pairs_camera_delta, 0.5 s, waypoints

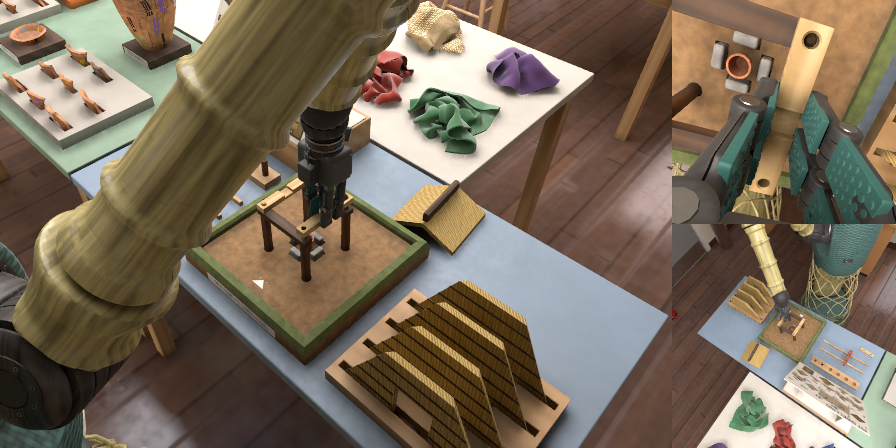R -19 -26 1041, 0 70 72, 72 50 -48, 20. Base. Camera 877, 0 -70 -72

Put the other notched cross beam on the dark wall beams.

position x=+0 y=+9 z=+9 grip=-9 | base forward=+0 left=+0 turn_left=+0.0
